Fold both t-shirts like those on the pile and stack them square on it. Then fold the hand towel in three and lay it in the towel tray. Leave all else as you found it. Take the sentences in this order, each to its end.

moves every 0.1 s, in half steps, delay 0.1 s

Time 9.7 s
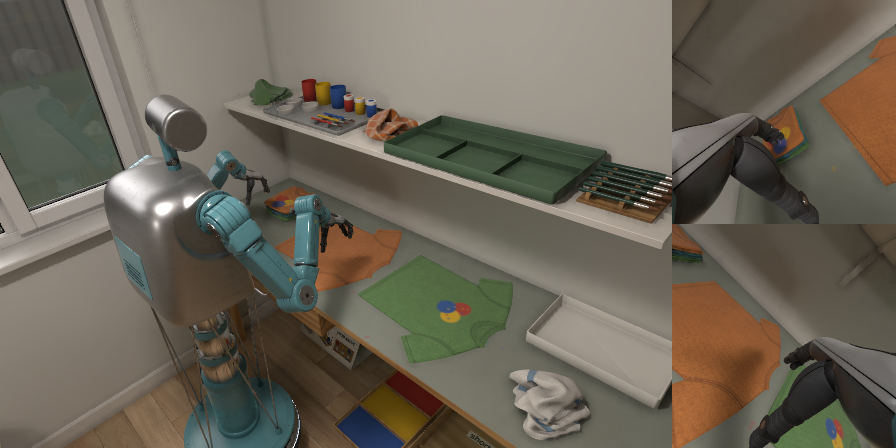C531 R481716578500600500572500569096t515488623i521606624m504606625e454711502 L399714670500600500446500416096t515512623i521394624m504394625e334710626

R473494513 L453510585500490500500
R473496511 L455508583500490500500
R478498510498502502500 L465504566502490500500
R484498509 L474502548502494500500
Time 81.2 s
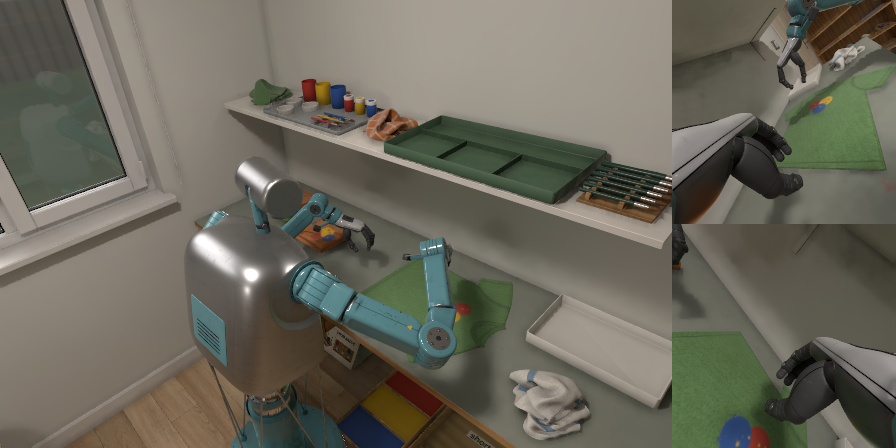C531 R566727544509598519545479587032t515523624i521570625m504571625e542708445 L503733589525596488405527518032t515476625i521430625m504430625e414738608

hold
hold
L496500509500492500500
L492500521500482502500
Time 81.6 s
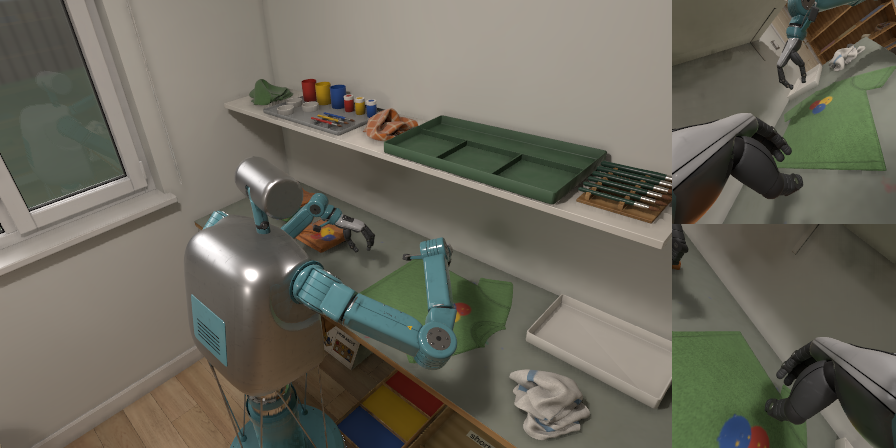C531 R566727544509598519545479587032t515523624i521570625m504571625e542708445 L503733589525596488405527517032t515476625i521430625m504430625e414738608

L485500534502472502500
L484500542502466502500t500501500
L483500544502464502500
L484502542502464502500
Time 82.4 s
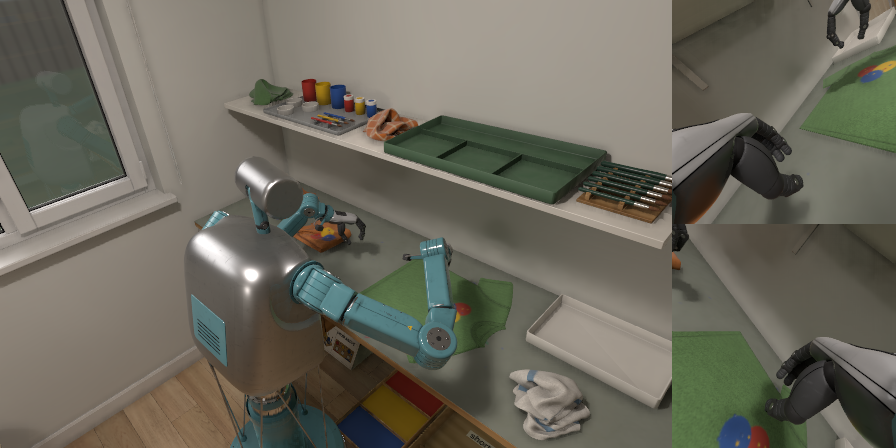C531 R566727544509598519545479587032t515523624i521570625m504571625e542708445 L497733605525597501406524474032t515477625i521430625m504430625e409740608

L487502536502464502500
L487504536502462502500
L487502536502462502500
L487502534501464504500
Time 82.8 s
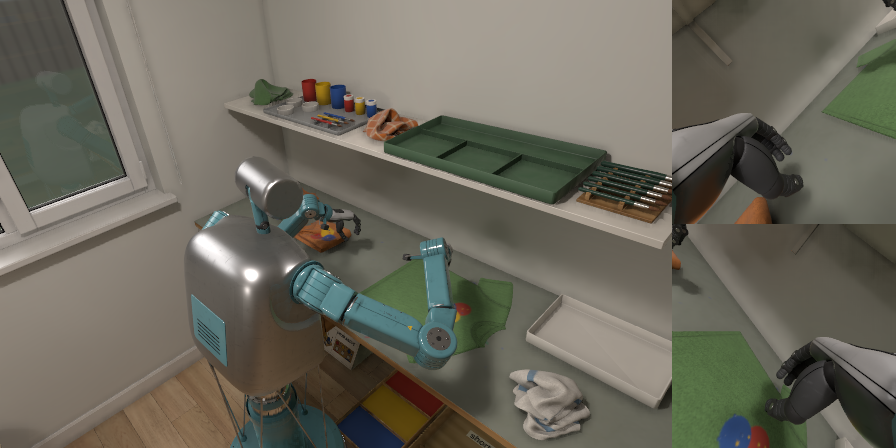C531 R566727544509598519545479587032t515523624i521570625m504571625e542708445 L494734614521597509418523447033t515477625i521430625m504429625e410740608

L487502534501464504500
L488502532502462502500i500499500
L488502530502462502500
L488504528501464504500
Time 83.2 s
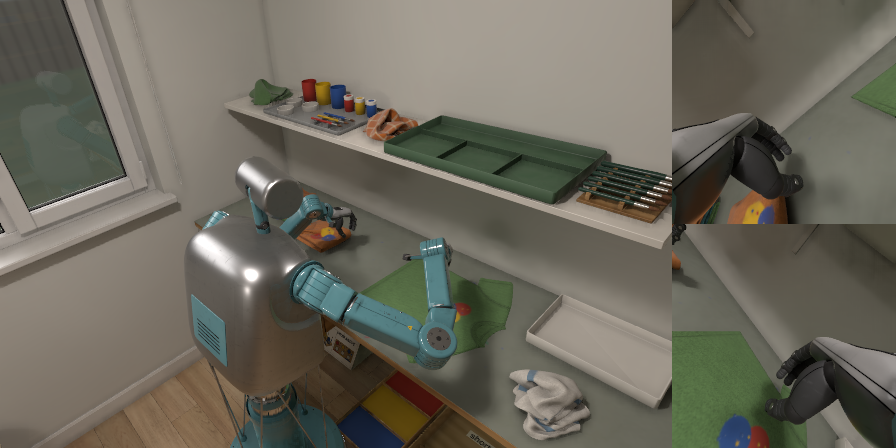C531 R566727544509598519545479587032t515523624i521570625m504571625e542708445 L491734621516598514435521427033t515477625i521429625m504429625e413740607

L489504526501464504500
L489502524502464502500
L489502524502464502500
L489504524502464500500
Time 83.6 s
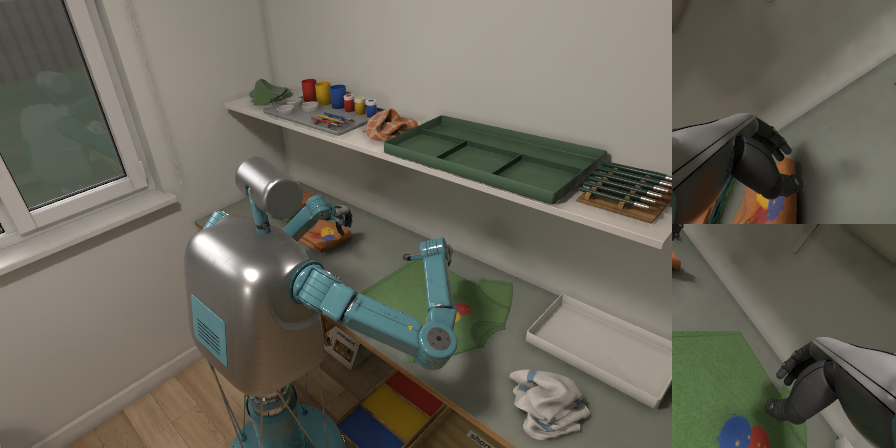C531 R566727544509598519545479587032t515523624i521570625m504571625e542708445 L488735626510598518456521413033t515477625i521429626m504429625e417739606

L489506524502464500500e529514465
L487510524502464500500e535524444
L488514520502464500500e534520443
L488514522502464500500e529512455
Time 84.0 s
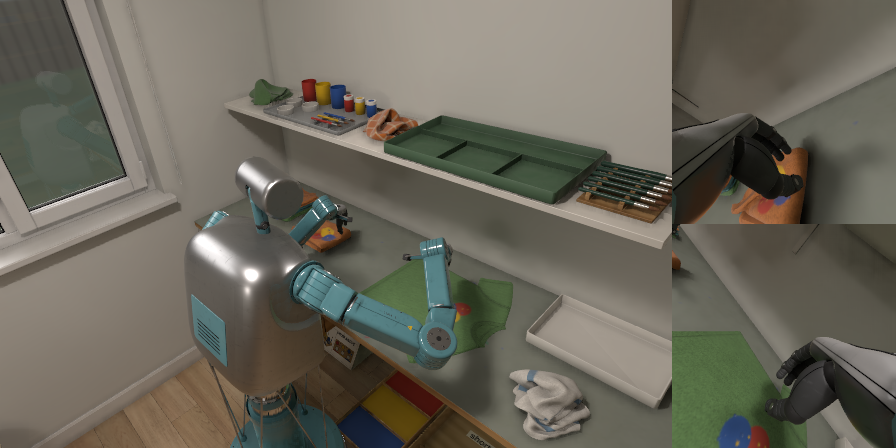C531 R566727544509598519545479587032t515523624i521570625m504571625e542708445 L486736632504598521480521404033t515477625i521429626m504429625e423741600

L489516522502464500500e527506465
L490516520502464502500e526502470
L490516518502464502500e526498472
L493516517504464501500e525496474
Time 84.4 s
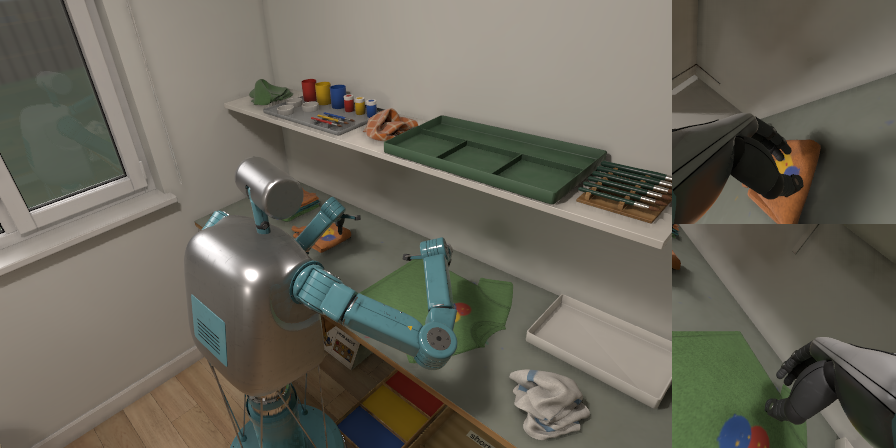C531 R566727544509598518545479587032t515523624i521570625m504571625e542708445 L483740636498598522506522403033t515477625i521429626m504429625e428743592

L493518517504466501500e525494476
L490518518502466500500e525492478
L491516517502464500500e528490481
L493514515502464500500e530486481
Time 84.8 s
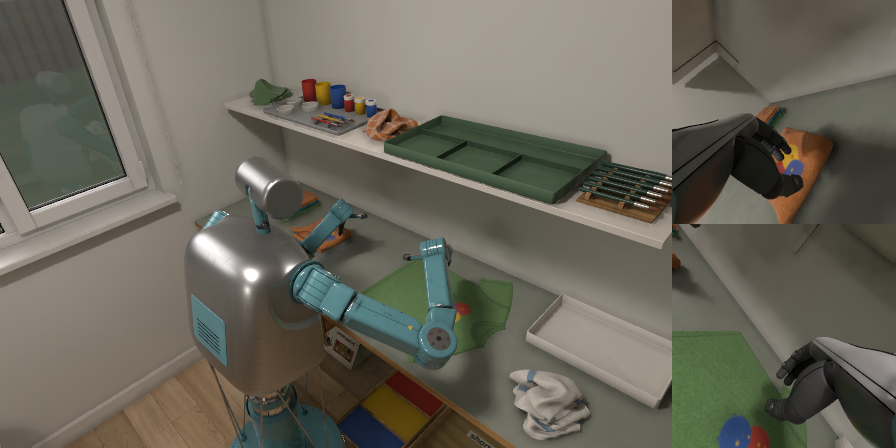C531 R566727544509598519545479587032t515523624i521570625m504571625e542708445 L481743640492597522531523408033t515477625i521429625m504429625e434742586

L493516513502468500500e526486483
L492518511500470498500e521486486
L492518509498476498500e516490493
L494518509498482498500e513492498
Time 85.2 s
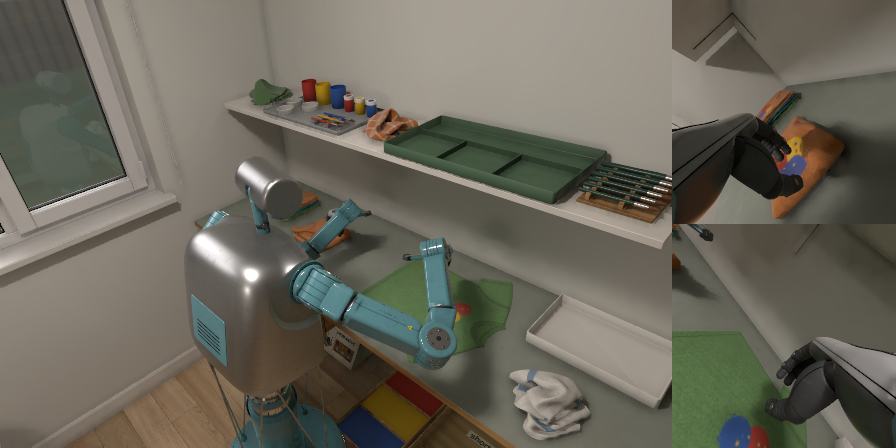C531 R566727544509598519545479587032t515523624i521570625m504571625e542708445 L479747642488597520552523418033t515477625i521429626m504429625e439739583

L494518511498484500500e510492500
L494518509498484500500
L497516506498486498500
L497512504498490498500
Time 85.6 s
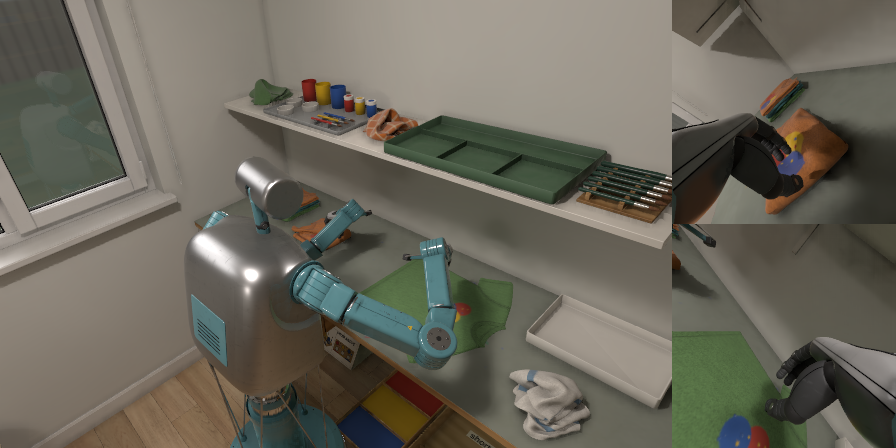C531 R566727544509598519545479587032t515523624i521570625m504571625e542708445 L478751644486598516562521424033t515477625i521429626m504429625e442737583

L498508502
hold
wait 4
L500500502
hold
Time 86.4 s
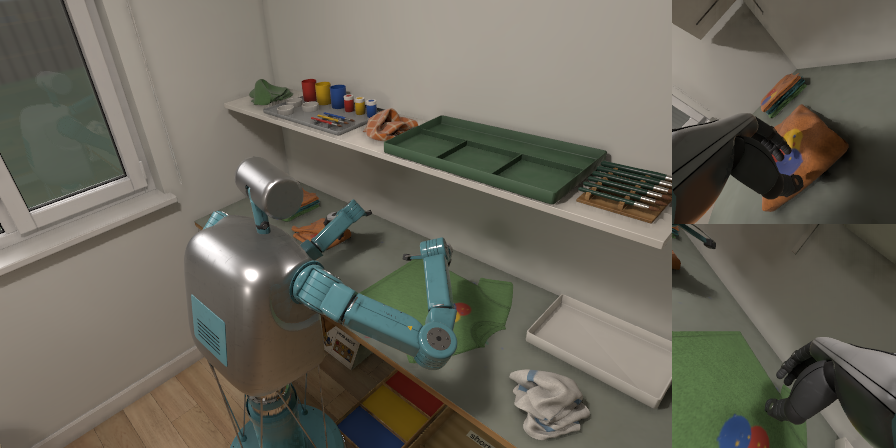C531 R566727544509598519545479587032t515523624i521570625m504571625e542708445 L478752645487598515564520426033t515477625i521429626m504429625e442736583

hold
hold
L500508500t500501500i500499500m500499500
L500518500498498500500t500502500i500498500m500498500
L500524502496498497500e491506506
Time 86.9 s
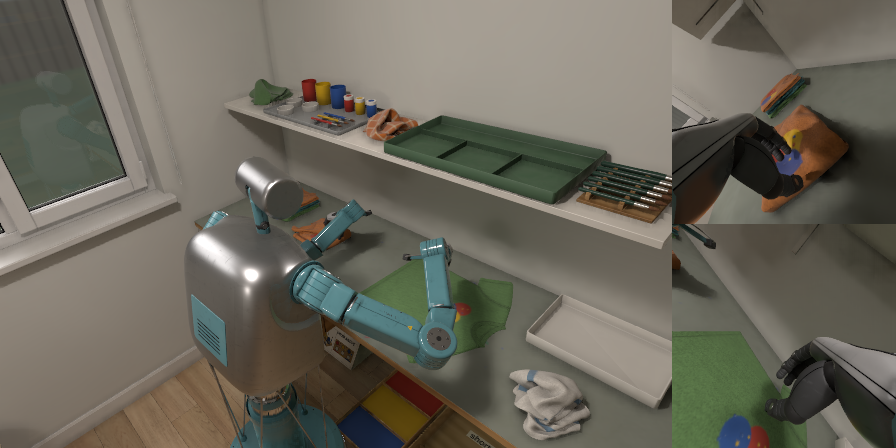C531 R566727544509598519545479587032t515523624i521570625m504571625e542708445 L478752645487598516564520426034t515477625i521429626m504429625e442736583

L500524502t500502500m500498500e488506510
L498524502498500498500i500499500e488508508
L500522500e491506504
L500514500
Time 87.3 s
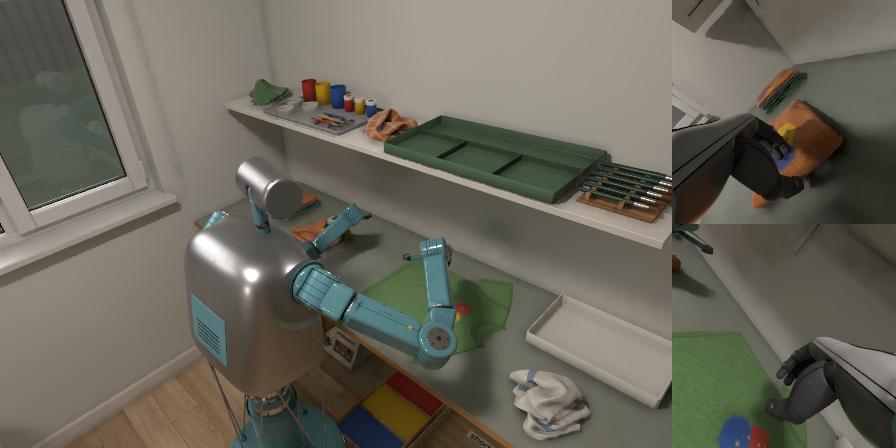C531 R566727544509598519545479587032t515523624i521570625m504571625e542708445 L478758645488598514565518426038t515479624i521427626m504426625e440738584

L500506500
L500502500498500500500
hold
hold
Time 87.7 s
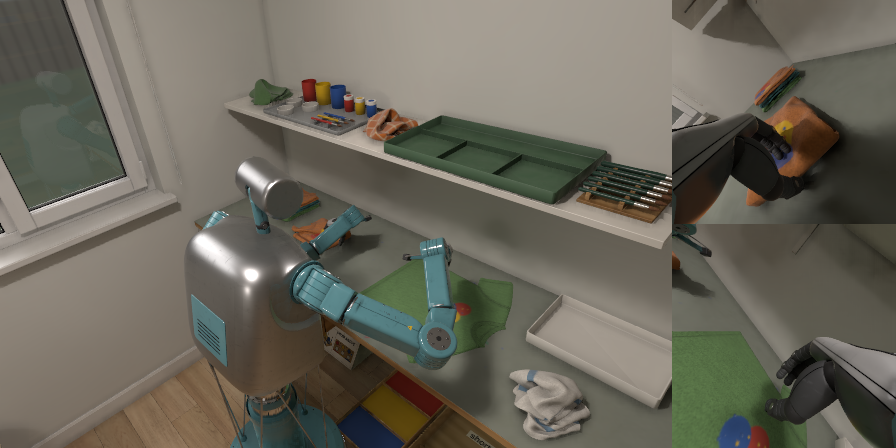C531 R566727544509598519545479587032t515523624i521570625m504571625e542708445 L478760645488598514565518426038t515479624i521426626m504426625e439738584

hold
L500502500
L500508500
L500510500
L500508500
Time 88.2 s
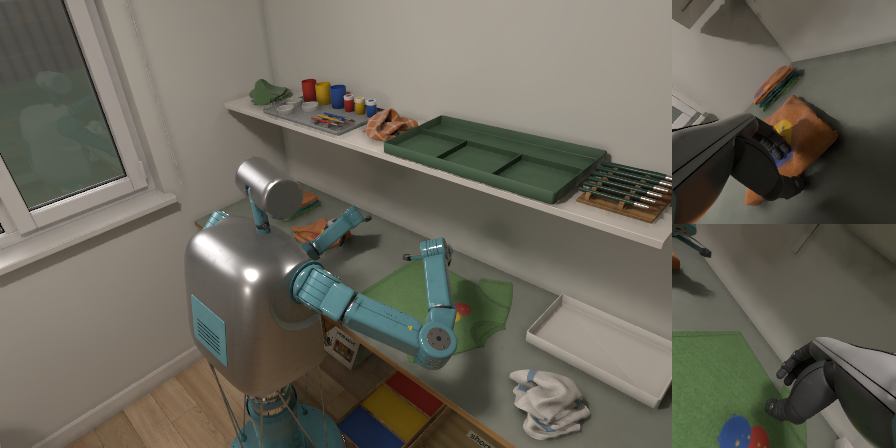C531 R566727544509598519545479587032t515523624i521570625m504571625e542708445 L478761645488598513565517426038t515479624i521426626m504426625e439738584

L500508500
Lt501501500
hold
L498506502t501502500
hold
Lt501502500
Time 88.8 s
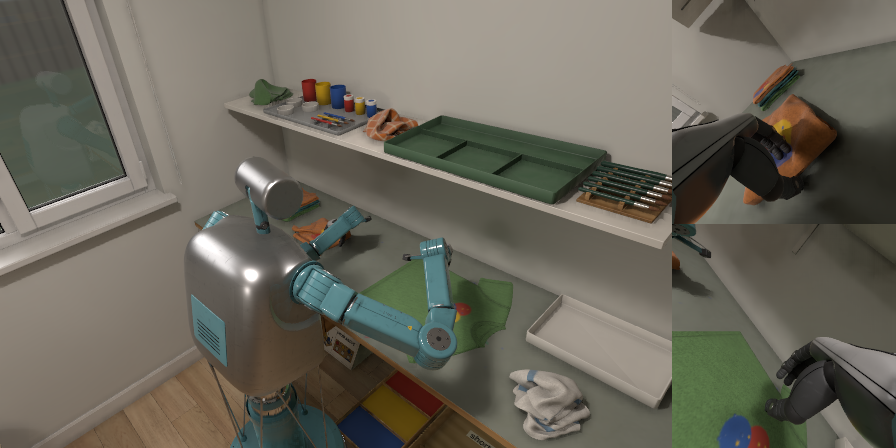C531 R566727544509598519545479587032t515523624i521570625m504571625e542708445 L478761645489599513565517426038t515479624i521426626m504426625e439738584

hold
Lt501502501m499500500
hold
Lt502502501
Lt501500500i500501500m500501500
L498506502t501492499i500506499m501503499
L497506504t502482496i499512497m501506498
L495506505t503469490i499520494m501511497
L495502503t504464484i499524491m500514496
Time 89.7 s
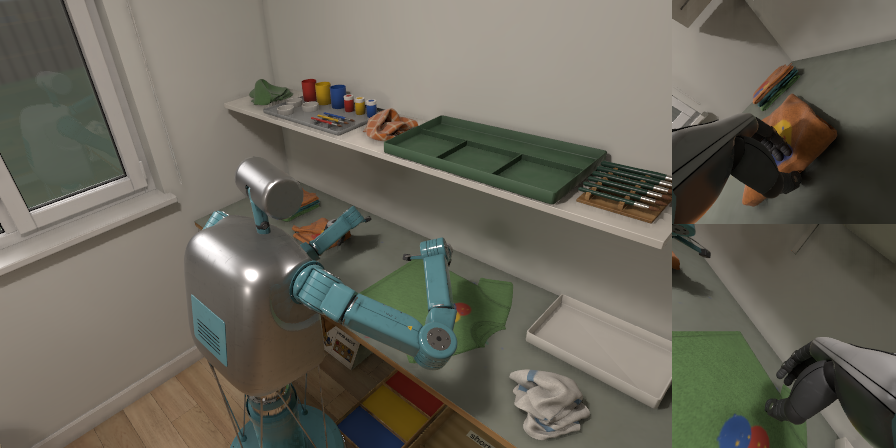C531 R566727544509598519545479587032t515523624i521570625m504571625e542708445 L477761646489599513565517426020t516468622i521435624m504430624e439739584

L495502503t503474487i500519493m500513496
L497504504t503478489i500518493m500510497
L497504504t503477489i499519493m500509498
L497504504t503476487i498520492m500510497
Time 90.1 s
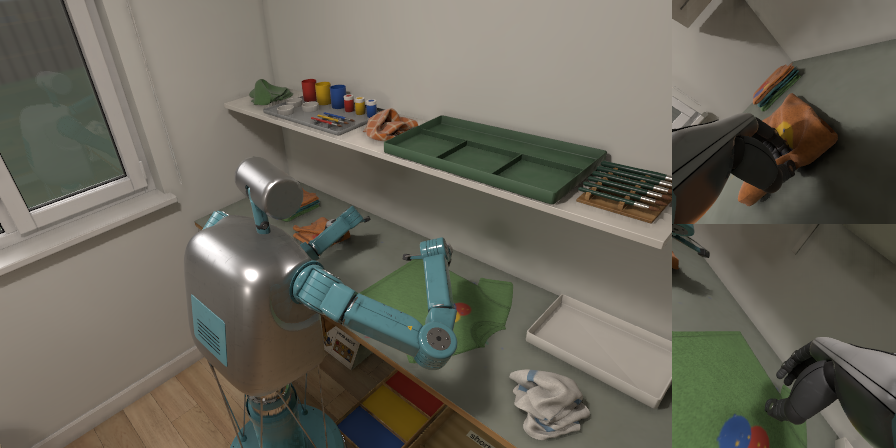C531 R566727544509598519545479587032t515523624i521570625m504571625e542708445 L477761646488598513565517426003t517457619i522441623m504438622e438739585

L497506504t503475486i499522491m500511496
L495506503t504474486i501523490m501511496
L495504505i501523490m501511496
Lt503472485i498523490m501511496
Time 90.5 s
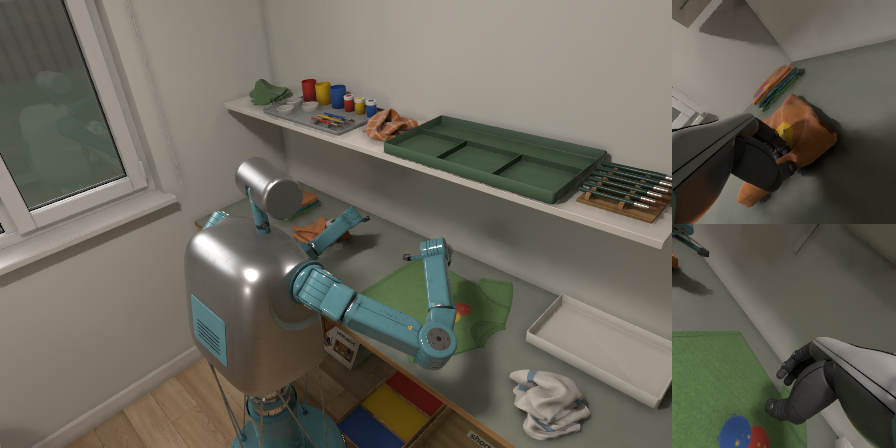C531 R566727544509598519545479587032t515523624i521570625m504571625e542708445 L476761647488598513565517426002t517458620i522441624m504440623e438739585

L497506504m500511496
Lt503471484i497524489m500512496
hold
Lt503470483i497525488m500512495
Lt503469483
hold
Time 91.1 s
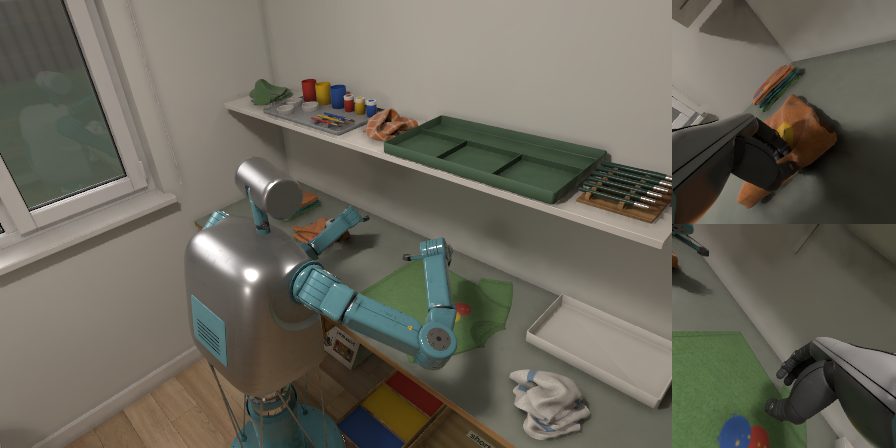C531 R566727544509598519545479587032t515523624i521570625m504571625e542708445 L476761647488598513565517426001t517458621i521442625m504442624e438739585

Lm501512495
hold
L500500502500500500500t504469482i499526487
L497494504502500502500
L495488505505500505500t504468482m501513494e494500511
L495474507509500506500
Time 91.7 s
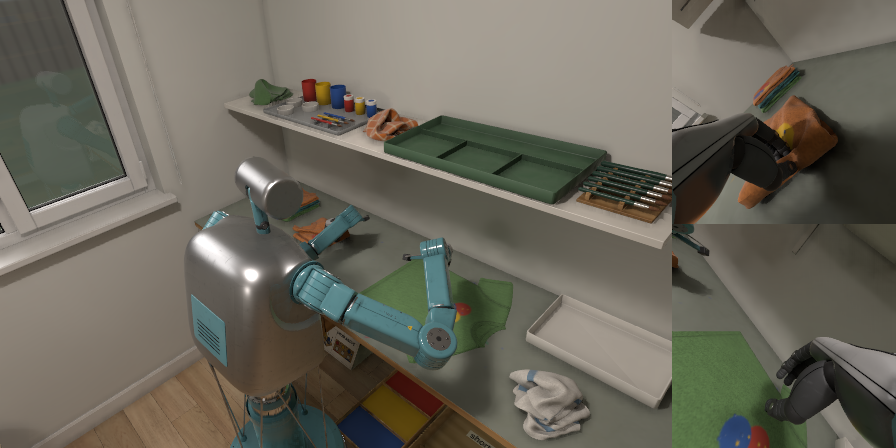C531 R566727544509598519545479587032t515523624i521570625m504571625e542708445 L476760647488598513565518426001t517458621i522442625m504442625e438739585

L494460509511502508500
L493452507510502510500i497526487e509494498
L491452506512502511500m500514493e510494492
L489456504513500509500e507496493
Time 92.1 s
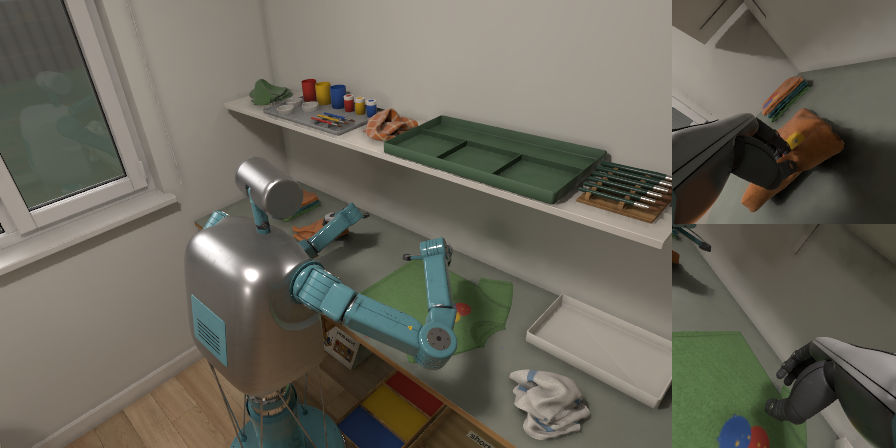C531 R566727544509598519545479587032t515523624i521570625m504571625e542708445 L474753649482596520563527427001t518458622i522442625m505442625e438738587

L489456504513502509500t503468482i498527487e504496499
L490456508512502511500
L491454513512504511500
L489454514512506511500t504467481i499528486m500514493
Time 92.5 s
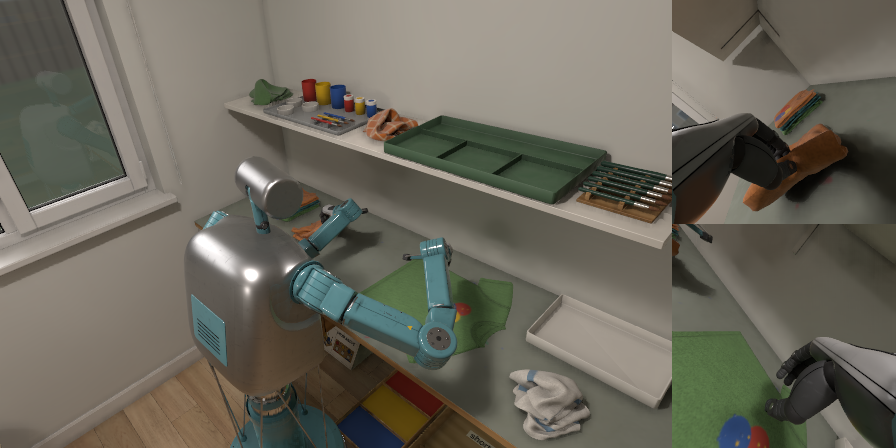C531 R566727544509598519545479587032t515523624i521570625m504571625e542708445 L472743651476593529559538429001t517458622i520442625m505442625e439737587

L487450516514506511500
L487448516514506511500
L491450513514506511500e491494525
L493452513514506511500m501515493e490492529
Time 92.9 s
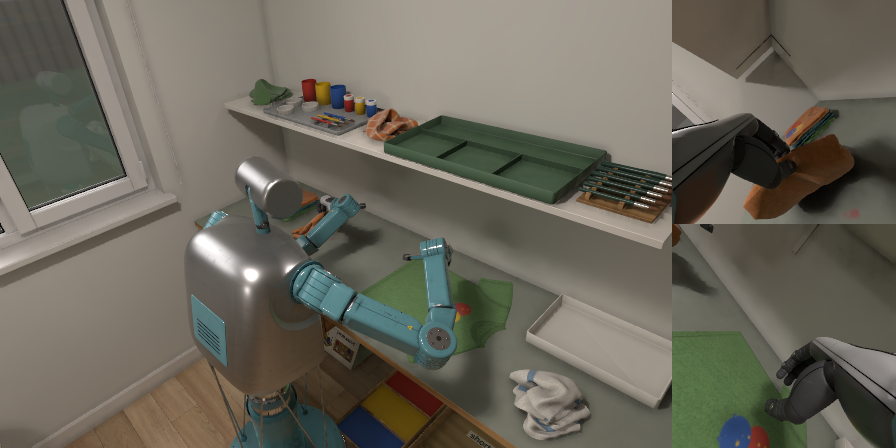C531 R566727544509598519545479587032t515523624i521570625m504571625e542708445 L469733654471587539553549431001t517457622i521441626m504442625e438736591

L496454511514506511500e491492527
L498454510513512509500
L498456508511520506500
L501456504509524506500e487508504
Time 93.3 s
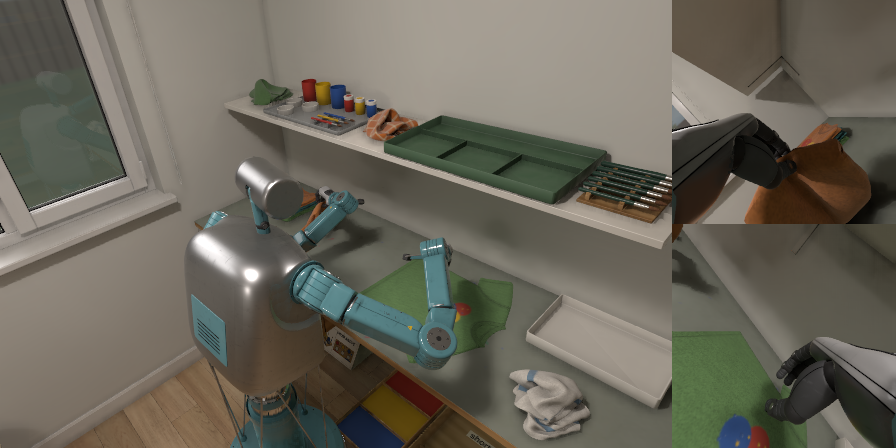C531 R566727544509598519545479587032t515523624i521570625m504571625e542708445 L468724657467581548547558433001t517457622i521441626m504442626e435735596

L502454502509524506500
L504452503509524504500
L501456504509524504500t503467481
L501462506509524504500
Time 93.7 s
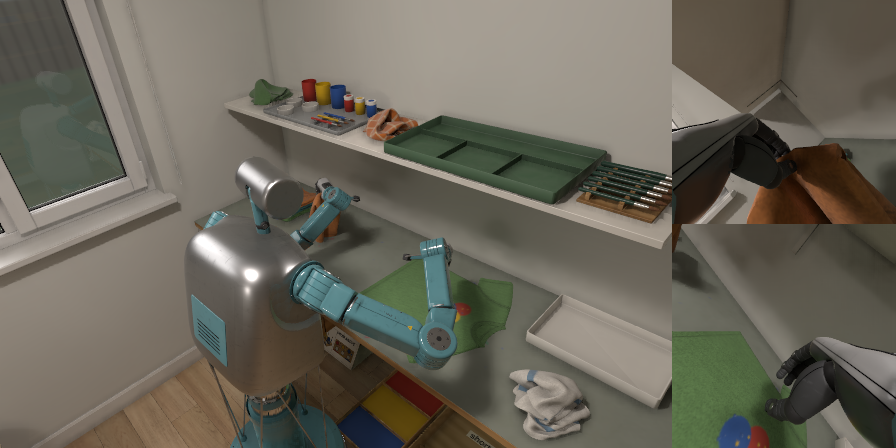C531 R566727544509598519545479587032t515523624i521570625m504571625e542708445 L468712658474576560531565430000t518457622i521441626m504443626e433736597

L501470506509526504500i498529485e471504523
L503474507506528501500e467504524
L503478505504530501500
L504480503502532500500
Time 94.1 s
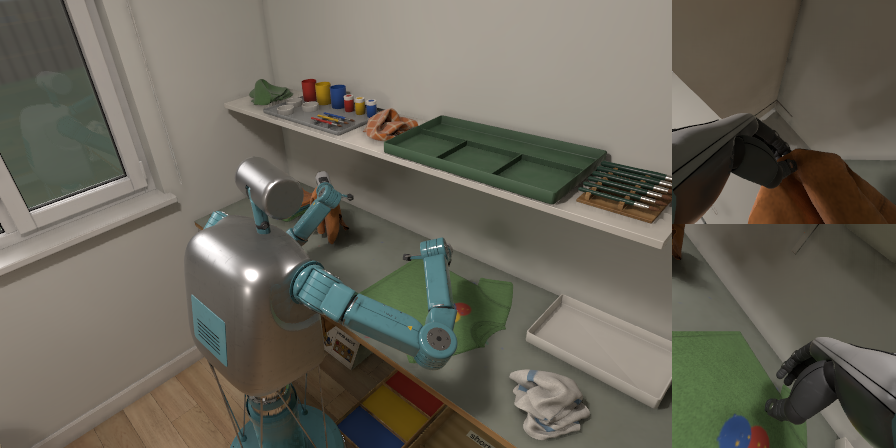C531 R566727544509598519545479587032t515523624i521570625m504571625e542708445 L469705660485572568516570430000t519457622i522441626m504443626e427737601

L506482501502532498500
L508482500502532498500
L510482500502530498500e469500522
L512484500502530498500e467496524
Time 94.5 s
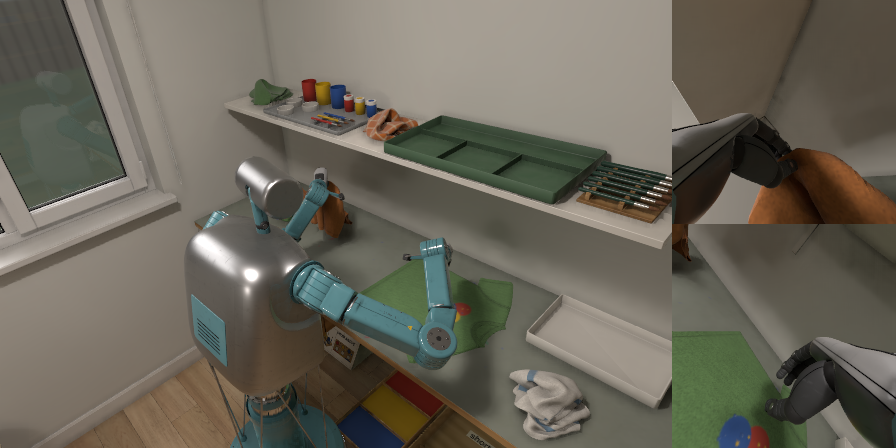C531 R566727544509598519545479587032t515523624i521570625m504571625e542708445 L471701660502571571500571429000t519457622i522441626m504443625e422739603

L512486500502532500500e470500519
L514486501502532500500e473502513
L516486501502532498500
L516488499502532498500
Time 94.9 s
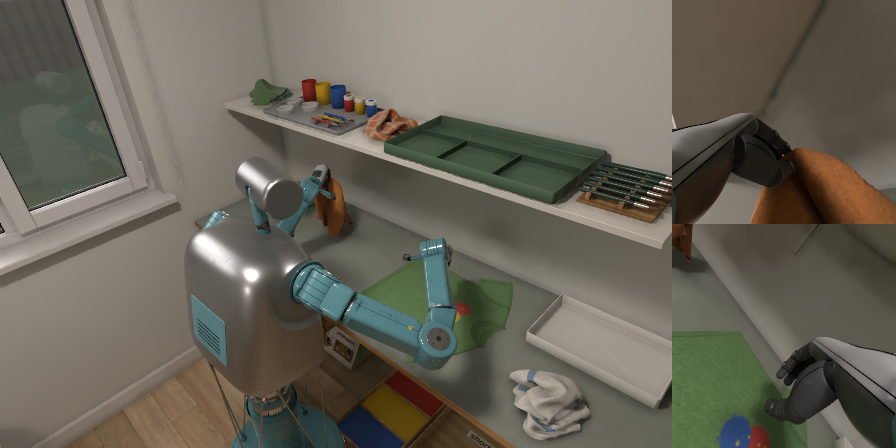C531 R566727544509598519545479587032t515523624i521570625m504571625e542708445 L474698660518570570484572432000t520457622i522441626m504443625e416738607

L517492497502532498500
L519492498502532498500t501467481
L521492498502530498500
L525494499502530500500
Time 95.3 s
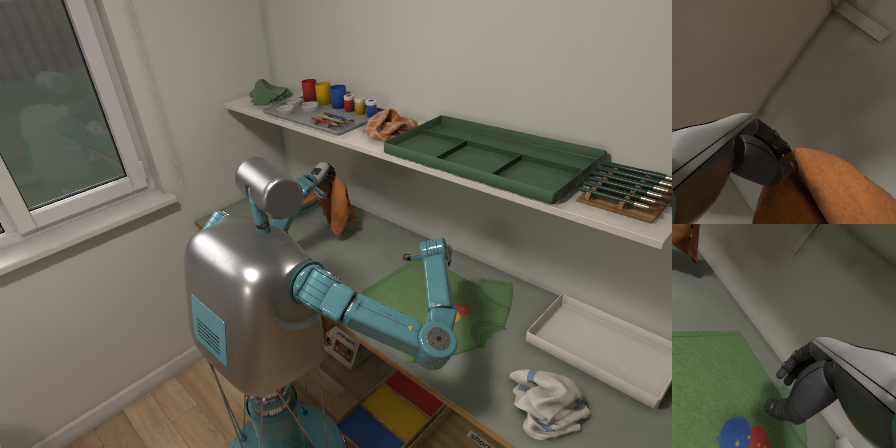C531 R566727544509598519545479587032t515523624i521570625m504571625e542708445 L479696660534568565469573439000t520457622i522441626m504444625e410738610

L524496501502530500500
L522496500502526498500
L516498499502520498500
L509500498500512500500
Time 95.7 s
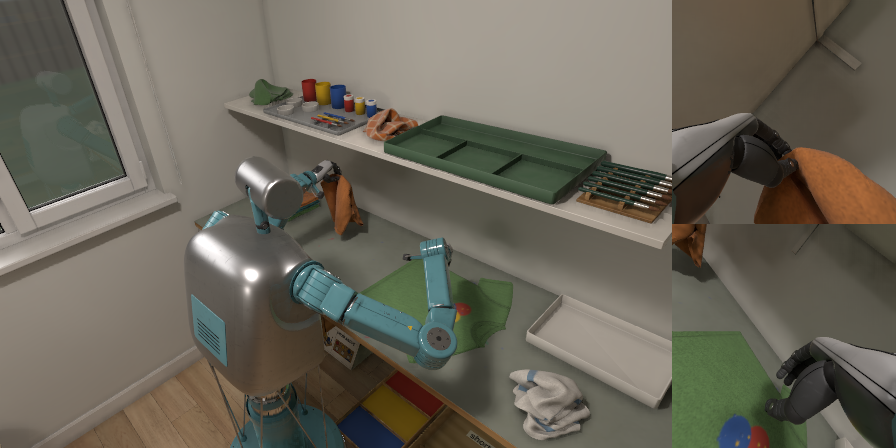C531 R566727544509598519545479587032t515523624i521570625m504571625e542708445 L484695660547567557458574448000t521457622i522441626m504444625e406737612

hold
hold
hold
hold
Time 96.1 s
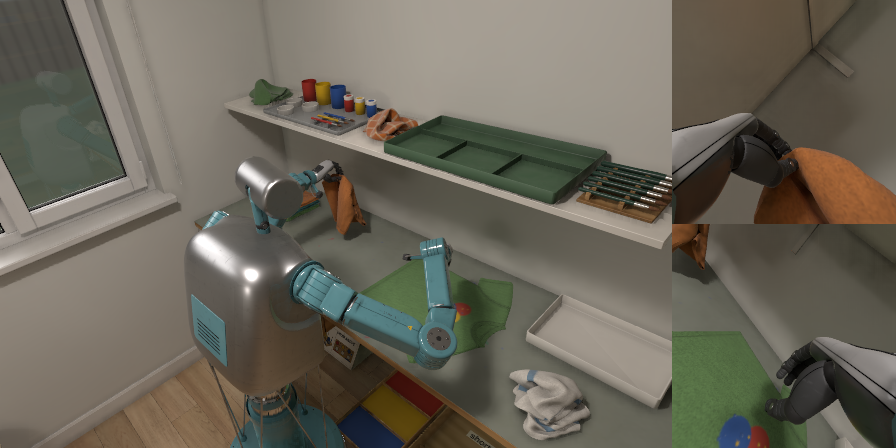C531 R566727544509598519545479587032t515523624i521570625m504571625e542708445 L486695659550567555455574450000t521457622i522441626m504444625e405737613

hold
hold
hold
hold
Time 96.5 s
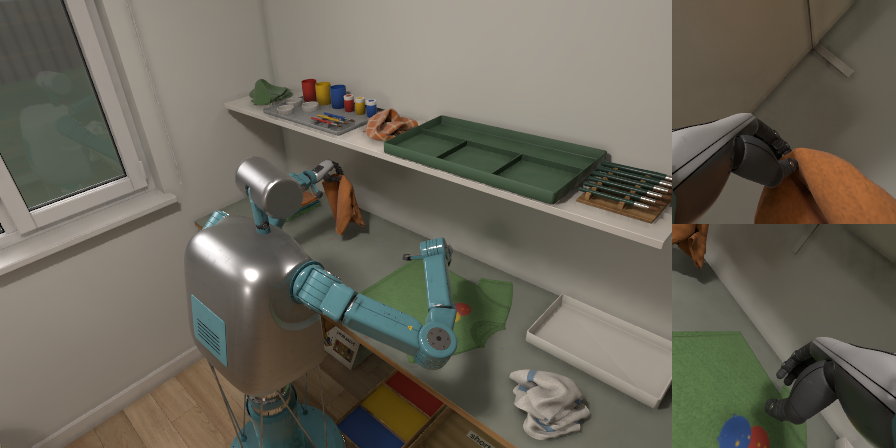C531 R566727544509598519545479587032t515523624i521570625m504571625e542708445 L486695659550567555455574450000t521457622i522441626m504444625e405737613

hold
hold
hold
hold
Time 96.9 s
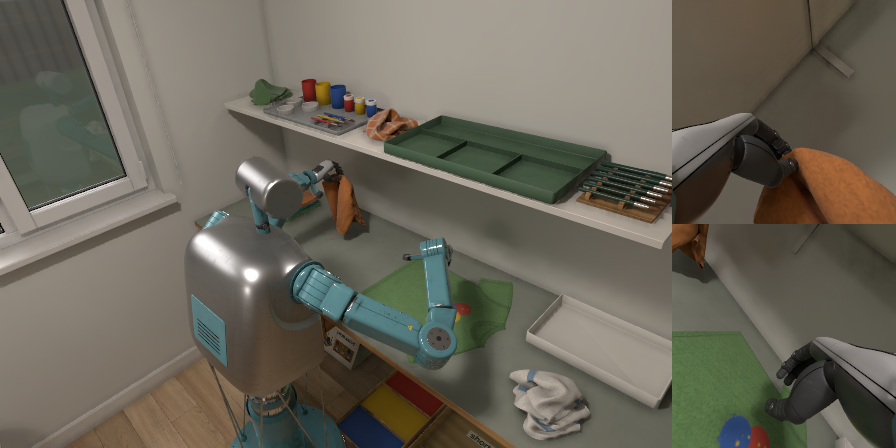C531 R566727544509598519545479587032t515523624i521570625m504571625e542708445 L486695659550567555455574450000t521457622i522441626m504444625e405737613

hold
hold
hold
hold
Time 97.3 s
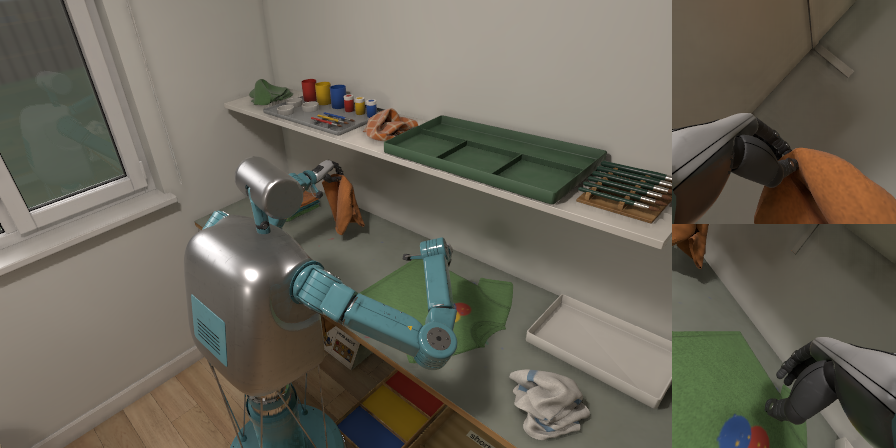C531 R566727544509598519545479587032t515523624i521570625m504571625e542708445 L486695659550567555455574450000t521457622i522441626m504444625e405737613

hold
hold
hold
hold
hold
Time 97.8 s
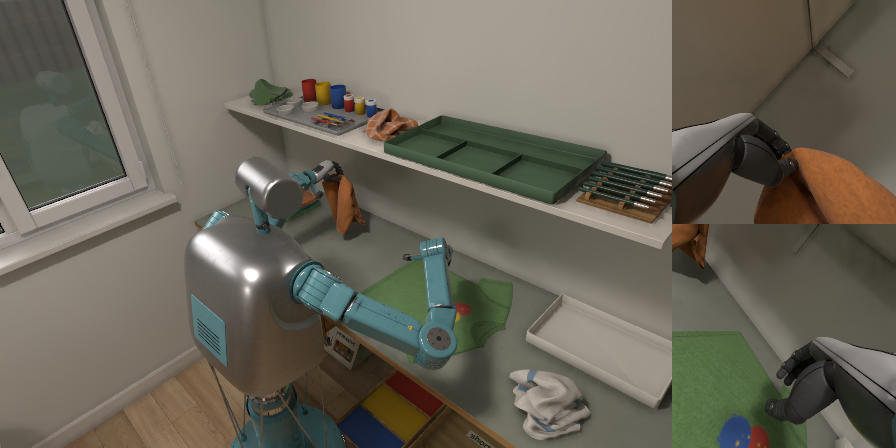C531 R566727544509598519545479587032t515523624i521570625m504571625e542708445 L486695659550567555455574450000t521457622i522441626m504444625e405737613

hold
hold
hold
hold
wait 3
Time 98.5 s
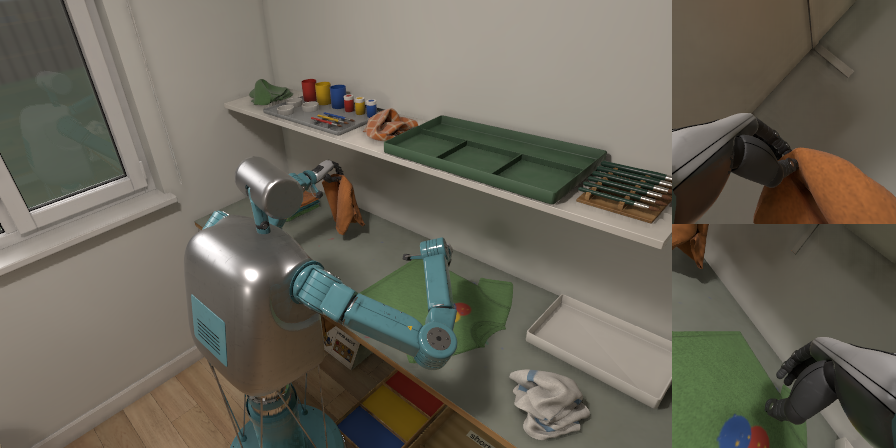C531 R566727544509598519545479587032t515523624i521570625m504571625e542708445 L486695659550567555455574450000t521457622i522441626m504444625e405737613

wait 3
L512494513500504500500
L524486525498506502500
L533480537498508502500
L542478545497512504500
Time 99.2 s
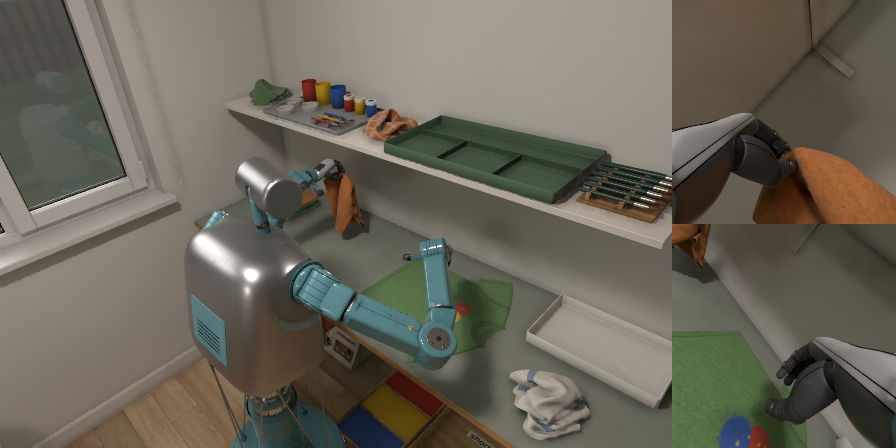C531 R566727544509598519545479587032t515523624i521570625m504571625e542708445 L488694662550568553454573450000t521457622i522441626m504444625e407734615

L545476550497514504500
L543474549495512503500
L537480540497510504500
L529486528498508502500m501513493
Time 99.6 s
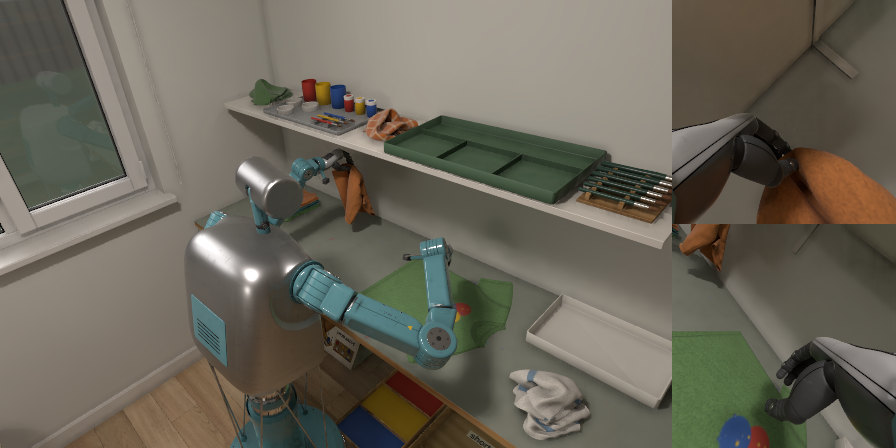C531 R566727544509598518545479587032t515523624i521570625m504571625e542708445 L497689671553571547447571452000t521457622i522441626m504444625e413725621

L515492515
L505496505500502500500
hold
hold
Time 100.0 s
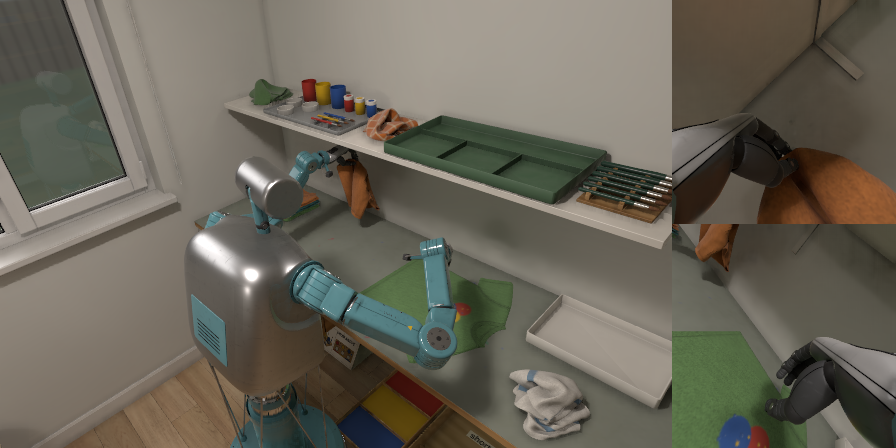C531 R566727544509598519545479587032t515523624i521570625m504571625e542708445 L501687675554572544445569454000t521457622i522441626m503444625e415720622

hold
B500502500
B500508500
B501517500
